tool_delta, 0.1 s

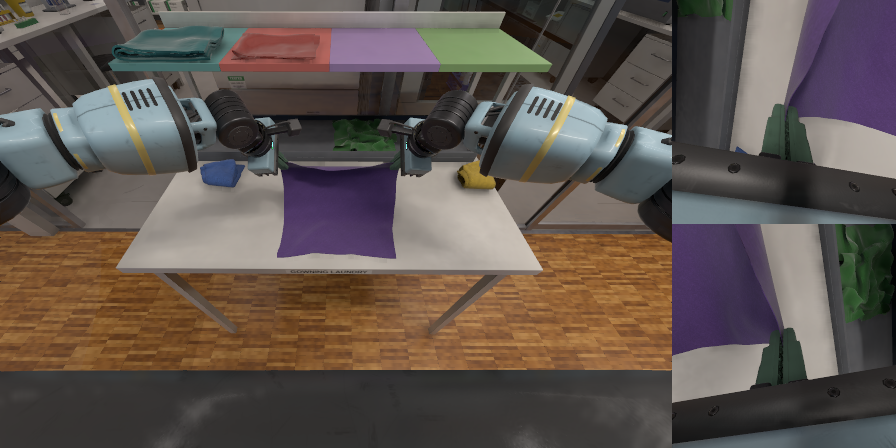R 150 383 497, -20 83 52, 1 -53 85, 2. L -135 383 500, 21 83 52, 0 53 -85, 2. Base. Head 0 52. Camera 1344, 0 78 62, 100 0 0

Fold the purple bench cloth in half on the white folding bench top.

R502490497499501499498 L500510495501501501498 E500500
